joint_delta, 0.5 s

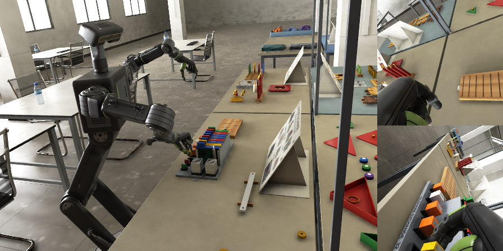R joints 85 28 -129 124 -9 -46 69, 372 13 68, 46 9 -88, 23 95 22, 9, tips 14 34 124, 24 59 125, 7 57 125, -10 43 56, -22 42 51. L joints 92 96 -68 122 77 -84 44, 379 449 336, 0 -1 -100, -94 -34 0, 35, tips 15 -12 124, 15 -81 126, 6 -43 74, -10 -41 66, -22 -39 59. Torso joints 460. Base. Camera 532 -1401 756, -10 93 -36, 99 6 -10

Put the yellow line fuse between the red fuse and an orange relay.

R445530522477436535476491t500517494i499495498m499488494r500500500l500500500 L500500500500500500500499t500500500m500500500r500500500l500500500 B500500500
